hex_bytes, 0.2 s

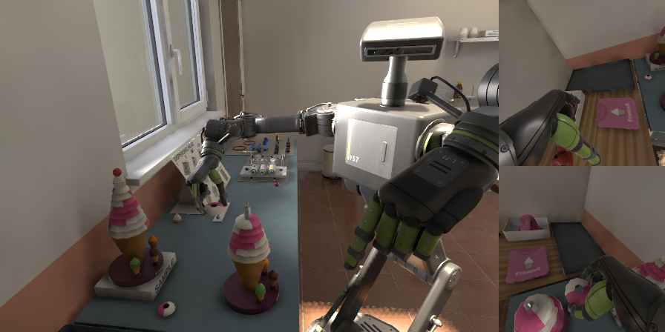R -112 370 693, 29 90 -33, -75 0 -67, 34, tips 16 11 124, 16 76 125, 6 45 63, -10 43 56, -22 42 50. L 166 231 309, -7 98 16, 92 0 40, 72, tips 15 12 123, 15 -106 124, 7 -43 74, -10 -40 66, -22 -40 59. Base. Camera 648, -1 35 94, 100 4 0

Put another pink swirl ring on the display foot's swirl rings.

92C6EF71C7DC7FE820CD5800800800800800800800800800800800800800800800800800800800800800418800800800800800800800800800800800800800800800800800800
